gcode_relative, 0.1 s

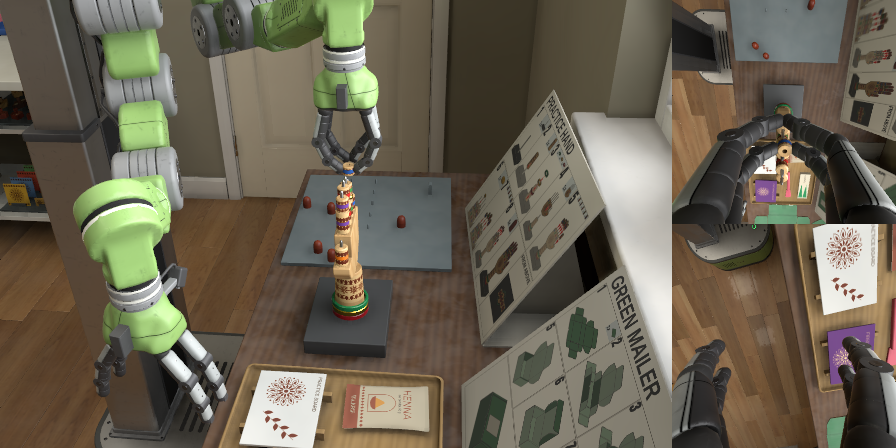R 200 -564 135, 0 1 -100, 98 -20 -1, 126, tips 18 -74 147, 18 74 147, -18 74 147, -18 -74 147. L 402 -208 281, 0 0 -100, 100 0 0, 0, tips 19 4 146, 18 -7 146, -18 -13 146, -18 15 146. Base. Camera 533 -1164 771, -14 84 -53, 99 13 -5

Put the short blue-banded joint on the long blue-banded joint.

T2 G91 G1 X-0.8 Y0.0 Z-3.5
